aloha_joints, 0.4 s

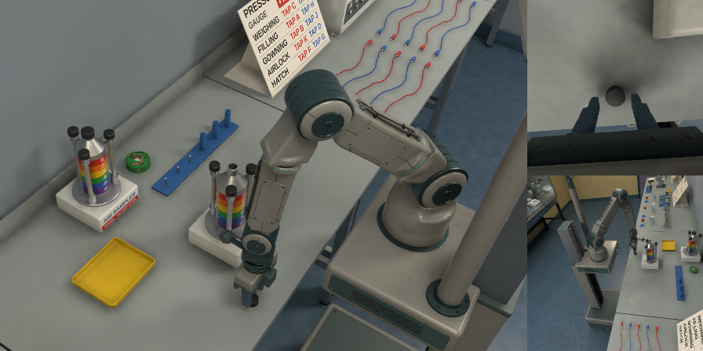R joints -51 46 -4 129 30 6 18, 310 267 36, 0 0 -100, 1 -100 0, 46. Torso joints 615. Base. Camera -51 996 1249, 32 -63 -71, -85 -52 8
[-0.888, 0.795, -0.076, 2.260, 0.523, 0.103, 0.310, 0.42, 0.615, 0.000, 0.000, 0.000]

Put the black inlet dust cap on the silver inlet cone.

[-0.856, 0.848, -0.041, 2.242, 0.523, 0.058, 0.302, 0.42, 0.615, 0.000, 0.000, 0.000]
